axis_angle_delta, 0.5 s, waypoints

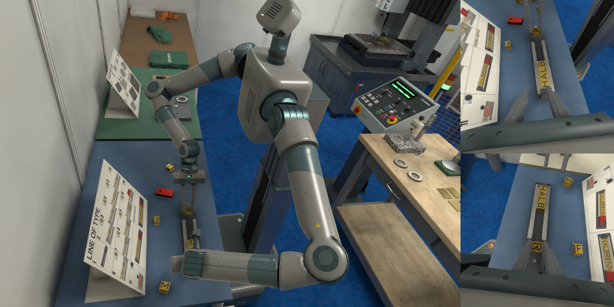R 355 153 908, 3 49 -87, 100 -6 0, 29. L 393 411 940, -3 -50 -87, -100 5 0, 46. Camera 512 930 1910, -27 -72 -64, -96 24 14

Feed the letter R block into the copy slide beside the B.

right position: -0.2 0.1 -0.2; rotation: 0.02 0.14 0.99 0.8; gripper: 1.8
left position: 0.0 -0.1 0.1; rotation: 0.92 -0.22 0.31 0.1
